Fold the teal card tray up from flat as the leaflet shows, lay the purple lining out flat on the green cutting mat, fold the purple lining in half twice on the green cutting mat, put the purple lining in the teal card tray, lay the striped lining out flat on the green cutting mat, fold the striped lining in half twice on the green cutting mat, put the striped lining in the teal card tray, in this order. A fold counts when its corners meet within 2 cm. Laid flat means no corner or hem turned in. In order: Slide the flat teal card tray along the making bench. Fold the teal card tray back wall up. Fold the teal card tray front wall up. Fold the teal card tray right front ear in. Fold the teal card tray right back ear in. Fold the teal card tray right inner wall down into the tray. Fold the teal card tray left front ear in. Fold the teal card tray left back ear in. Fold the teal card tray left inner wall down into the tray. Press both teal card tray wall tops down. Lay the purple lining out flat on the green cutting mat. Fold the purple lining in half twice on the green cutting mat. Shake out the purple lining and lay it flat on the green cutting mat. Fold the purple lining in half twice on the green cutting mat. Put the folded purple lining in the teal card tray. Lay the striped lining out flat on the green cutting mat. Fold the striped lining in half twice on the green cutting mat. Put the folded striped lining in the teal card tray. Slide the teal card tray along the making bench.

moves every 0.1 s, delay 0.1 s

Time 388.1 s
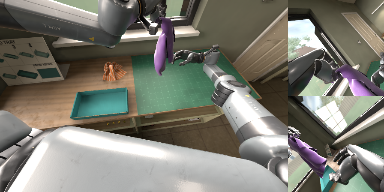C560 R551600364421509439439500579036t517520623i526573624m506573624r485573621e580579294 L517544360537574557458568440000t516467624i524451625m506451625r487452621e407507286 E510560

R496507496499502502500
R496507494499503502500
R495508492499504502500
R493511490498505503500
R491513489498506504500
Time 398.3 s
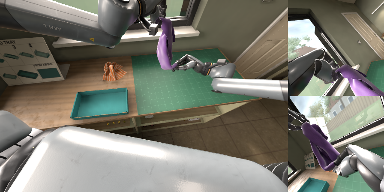C560 R541593344407532484480490597000t513543623i524548624m506546624r487548621e623536260 L517544360537574557458568440000t516467624i524451625m506451625r487452621e407507286 E510560

hold
R502497500
R504494501
R506492501501501499500
R506491502
R507489502501502499500
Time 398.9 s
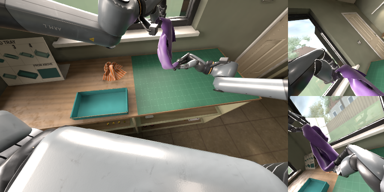C560 R543590344407533486481489598000t513543623i524548624m506546624r487548621e623534259 L517544360537574556458568440000t516467624i524451625m506451625r487452621e407507286 E510560

R509488502501502499500
R509486501501502499500
R509486502
R510487502501502499500
R509487503501502498500
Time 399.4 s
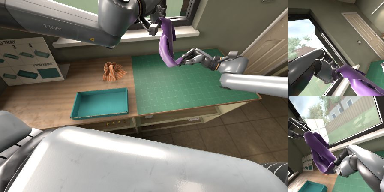C560 R547584346407535489484488598000t513543623i524548624m506546624r487548621e624532255 L517544360537573557458568440000t516467624i524451625m506451625r487452621e407507286 E510560

R509486503
R509486503501501499500
R508486503501502499500
R507485503501502499500
R507485503501501499500
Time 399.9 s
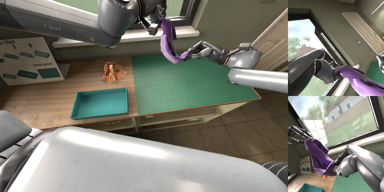C560 R552577347407537492487487598000t513543623i524548624m506546624r487548621e624529251 L517544360537574557458568440000t516467624i524451625m506451625r487452621e407507286 E510560

R507485504501501499500
R506485504501501499500
R505485504501501499500
R505485504501501499500
R506485504
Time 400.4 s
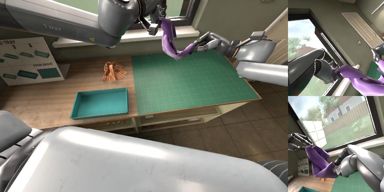C560 R555569349408539495488485598000t513543623i524548624m506546624r487548621e624526248 L517544360537574557458568440000t516467624i524451625m506451625r487452621e406507286 E510560

R506484503501501499500
R505484503
R505485504501501499500
R505486504501502499500
R505487503
